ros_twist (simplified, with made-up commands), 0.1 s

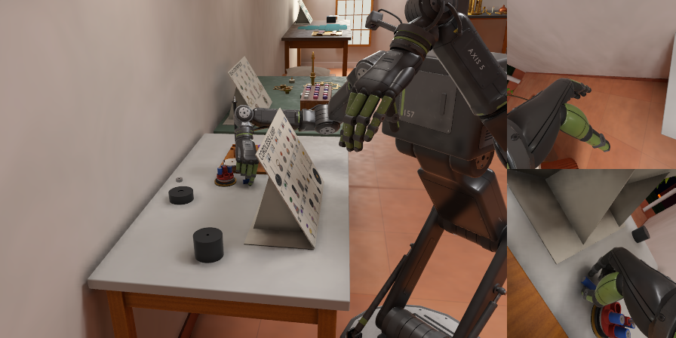R 303 -525 16, 12 -6 -99, 36 93 -2, 13, tips 15 27 124, 15 67 126, 7 44 74, -10 41 65, -21 40 59. L 549 215 436, 0 0 -100, -100 0 0, 96, tips 15 12 123, 21 -106 124, 4 -106 125, -13 -107 122, -28 -104 102. Base. Camera 1148 733 708, -52 -76 -40, -82 58 -3

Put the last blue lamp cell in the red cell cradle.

right_twist: {linear: {x: -0.007, y: 0.000, z: 0.002}, angular: {x: -0.26, y: -0.67, z: -0.11}}
right_gripper: {position: 0.013}
right_thumb: {thumb_x: 0.000, thumb_y: 0.000, thumb_z: 0.000}
right_index: {index_x: 0.000, index_y: 0.000, index_z: 0.000}
right_middle: {middle_x: 0.000, middle_y: 0.000, middle_z: 0.000}
right_ring: {ring_x: 0.000, ring_y: 0.000, ring_z: 0.000}
right_little: {little_x: 0.000, little_y: 0.000, little_z: 0.000}
left_twist: {linear: {x: 0.000, y: 0.000, z: 0.000}, angular: {x: 0.00, y: 0.00, z: 0.00}}
left_gripper: {position: 0.096}
left_thumb: {thumb_x: 0.000, thumb_y: 0.000, thumb_z: 0.000}
left_index: {index_x: 0.000, index_y: 0.000, index_z: 0.000}
left_middle: {middle_x: 0.000, middle_y: 0.000, middle_z: 0.000}
left_ring: {ring_x: 0.000, ring_y: 0.000, ring_z: 0.000}
left_little: {little_x: 0.000, little_y: 0.000, little_z: 0.000}
cmd_vel: {linear: {x: 0.000, y: 0.000}, angular: {z: 0.00}}
